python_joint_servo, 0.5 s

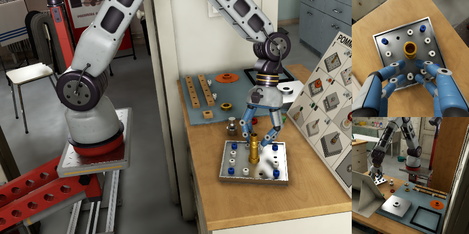R joints 9 33 108 -24 51 -138, 758 -158 57, -20 -28 -94, -82 57 1, 19, tips 18 -17 147, 18 18 147, -18 18 146, -18 -18 146. Torso joints 403. Base. Camera 519 -952 600, 2 87 -48, 99 -8 -11
arm.servo_j([0.164, 0.568, 1.889, -0.413, 0.888, -2.407])
arm.gripper.move(0.019)
arm.move_thumb(0.018, -0.017, 0.147)
arm.move_index(0.018, 0.018, 0.147)
arm.move_middle(-0.018, 0.018, 0.146)
arm.move_ring(-0.018, -0.018, 0.146)
torso.move(0.403)
base.move(0.000, 0.000, 0.000)

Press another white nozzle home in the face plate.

arm.servo_j([0.165, 0.570, 1.890, -0.414, 0.886, -2.406])
arm.gripper.move(0.000)
arm.move_thumb(0.018, -0.007, 0.147)
arm.move_index(0.018, 0.008, 0.147)
arm.move_middle(-0.018, 0.008, 0.147)
arm.move_ring(-0.018, -0.009, 0.147)
